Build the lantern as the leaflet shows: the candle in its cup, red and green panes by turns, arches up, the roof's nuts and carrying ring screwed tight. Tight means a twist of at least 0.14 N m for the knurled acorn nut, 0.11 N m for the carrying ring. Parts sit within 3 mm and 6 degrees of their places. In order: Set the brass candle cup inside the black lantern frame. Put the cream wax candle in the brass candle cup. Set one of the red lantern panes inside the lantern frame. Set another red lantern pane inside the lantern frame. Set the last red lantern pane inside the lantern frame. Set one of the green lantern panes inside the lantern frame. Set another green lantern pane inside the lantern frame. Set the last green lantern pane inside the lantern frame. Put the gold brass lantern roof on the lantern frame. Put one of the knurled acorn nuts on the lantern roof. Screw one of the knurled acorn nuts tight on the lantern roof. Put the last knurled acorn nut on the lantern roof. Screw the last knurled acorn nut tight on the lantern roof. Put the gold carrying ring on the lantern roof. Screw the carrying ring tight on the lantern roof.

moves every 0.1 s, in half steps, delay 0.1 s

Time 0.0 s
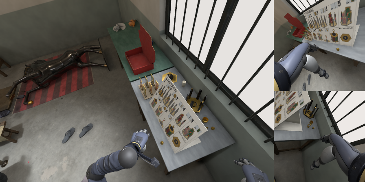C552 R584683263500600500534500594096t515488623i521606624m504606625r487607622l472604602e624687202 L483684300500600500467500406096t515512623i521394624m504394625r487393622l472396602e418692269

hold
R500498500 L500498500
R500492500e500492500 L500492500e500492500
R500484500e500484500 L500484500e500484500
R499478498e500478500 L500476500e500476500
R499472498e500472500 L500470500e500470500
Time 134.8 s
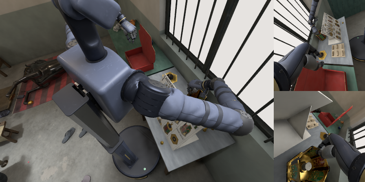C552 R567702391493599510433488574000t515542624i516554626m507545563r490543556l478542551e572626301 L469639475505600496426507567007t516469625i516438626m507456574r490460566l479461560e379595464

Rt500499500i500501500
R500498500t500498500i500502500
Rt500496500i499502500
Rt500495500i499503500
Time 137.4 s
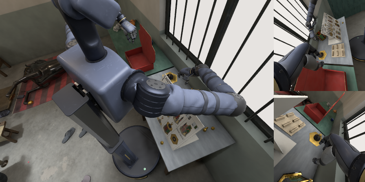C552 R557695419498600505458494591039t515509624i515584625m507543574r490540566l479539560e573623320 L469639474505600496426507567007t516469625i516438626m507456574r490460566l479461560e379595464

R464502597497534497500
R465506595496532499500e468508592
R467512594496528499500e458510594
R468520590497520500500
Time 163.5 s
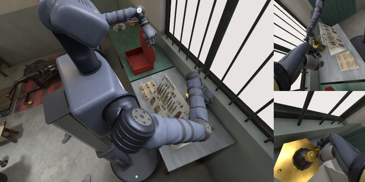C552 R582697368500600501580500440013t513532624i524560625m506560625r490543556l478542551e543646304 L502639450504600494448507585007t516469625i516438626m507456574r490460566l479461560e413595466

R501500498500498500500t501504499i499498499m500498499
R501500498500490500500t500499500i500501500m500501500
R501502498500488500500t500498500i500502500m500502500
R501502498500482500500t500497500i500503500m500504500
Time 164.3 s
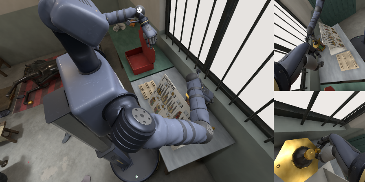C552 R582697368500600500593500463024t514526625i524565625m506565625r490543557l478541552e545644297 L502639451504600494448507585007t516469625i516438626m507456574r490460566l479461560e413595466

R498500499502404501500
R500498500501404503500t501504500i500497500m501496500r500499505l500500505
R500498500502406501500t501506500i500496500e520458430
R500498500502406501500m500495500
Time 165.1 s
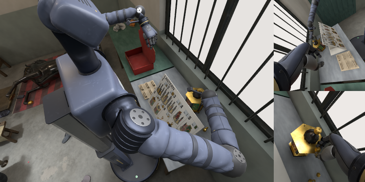C552 R582697368500600499554501584016t515531625i524563626m506562626r490540566l478539559e555628271 L502639450504600494448507585007t516469625i516438626m507456574r490460566l479461560e413595466

R500498500502526501500t501514496i498495498m500494498r500500497l501500497e499502502
R499498502500556500500t500511497i499496499m500496499
R499498502500572500500i499495498m500495498r500500497l501500497
R501498503501584498500t501511497m500494498r500500497l501500497
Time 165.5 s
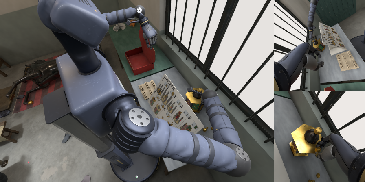C552 R582697368500600499563501578014t515533624i523562625m506562625r490540563l479539557e555627272 L502639450504600494448507585007t516469625i516438626m507456574r490460566l479461559e413595466

R502498501501596498500t502513496i499493498m499493497e485542555
R502496501500600500500t502515495m499492497r500500497l500500498
R502496501498600499500t503515495l500500498
R502498501498600499500m500493498r500501497l500501498
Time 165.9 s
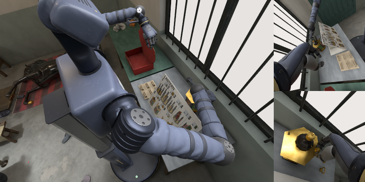C552 R581697368499600501597500522014t514533624i524562625m506561625r491540560l479539554e552637281 L502639450504600494448507585007t516469625i516438626m507456574r490460566l479461560e413595466

R502498501498600499500m500494498e476524597
R504498502498600499500
R502498501498588499500r499501499l500501499
R502498501498552499500
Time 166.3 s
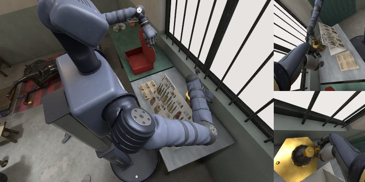C552 R581697368500600501588500452013t514532624i524561625m506560625r491541557l479540552e546643300 L502639450504600494448507585007t516469625i516438626m507456574r490460566l479461560e413595466

Rt502511497i499496499m500496498
R503498499500498500500t500502500i500499500m500499500r501500500l500499500
R503498499500490500500t500499500i500501500m500501500l500499501
R502498501499488502500t500498500i500502500m500502500
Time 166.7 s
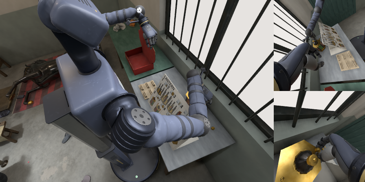C552 R581697368500600500575500434014t514532624i524561625m506561625r490541557l479541551e544644306 L502639450504600494449507585007t516469625i516438626m507456574r490460566l479461559e413595466

R500500500499478502500t500497500i500504500m500504500
R500500500500446500500t501497500i500504500m500504500e522490448
R501500498500418500500m500503500
R500498496500408500500m500503500r499499502l501500501
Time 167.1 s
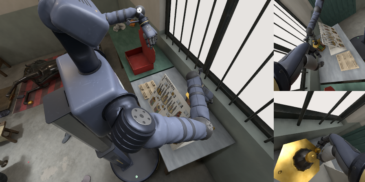C552 R582697368500600500587500451022t514528625i524565625m506564625r491541557l478540552e546643301 L502639451504600494448507585007t516469625i516438626m507456574r490460566l479461560e413595466

R499500497502406501500i500501500r499499504l501499504
R498500499502404501500l500499503e522464415
R498500499500404500500t501507500i500496500m500495500r500500507l500500506
R500498500500404500500
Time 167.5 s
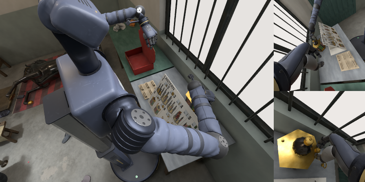C552 R582697368500600500598500518025t514527625i524566625m506567625r490540560l479539555e551637283 L502638450504600494448507585007t516469625i516438626m507456574r490460566l479461559e413595466

R500500500501404503500i500496500m500495500
R500498500501404503500t500501500i500495500m500495500l500500501e522446462
R501498498502416501500m500499500e526438481
R503498499502452501500t499507498i499498499m500497498
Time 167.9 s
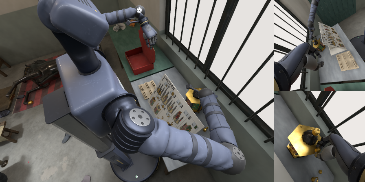C552 R581697368500600499564501577016t516531625i524562626m506562626r490540566l479539560e555628272 L502639450504600494448507585007t516469625i516438626m507456574r490460566l479461560e413595466

R503500499502492501500t500513496i499496498m500495497r500500498l500500498e507482499
R498500499502532501500t501518494i499494497m500493497r500500497l501500497e497508501
R500498500500560500500t500513496i499496498m500496498
R502498501500576500500i499495499m500495498r500500497l501501497
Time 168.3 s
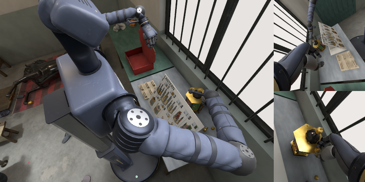C552 R582697368500600500555500584014t515533624i524562625m506561625r490540564l479539558e557623271 L502639450504600494448507585007t516469625i516438626m507456574r490460566l479461559e413595466

R501498503501588498500t502513496i498494498m500493497r500500497
R501498503501596498500t502515495i499493498l500500498e484542557
R501500503500600500500t502516495m499493497r500500497l500500498
R504500502498600499500i499493498l500500498
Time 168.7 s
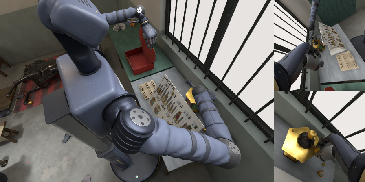C552 R581697368500600500593500536014t515533624i524562625m507561625r490540561l479540555e554633279 L502639450504600494448507585007t516469625i516438626m507456574r490460566l479461560e413595466

R504498502498600499500t503516495r500501497l500501498e480530590
R504498502498600499500
R504498502498600499500
R503498499498582499500r499501499l500501499
